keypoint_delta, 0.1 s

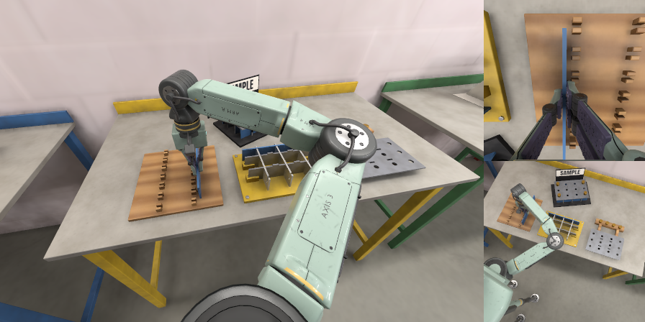R -139 424 426, 0 100 0, -98 0 -19, 5. Base. Camera 1320, 0 68 73, 100 0 0

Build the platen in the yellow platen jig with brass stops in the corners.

R500488500496500499505500501
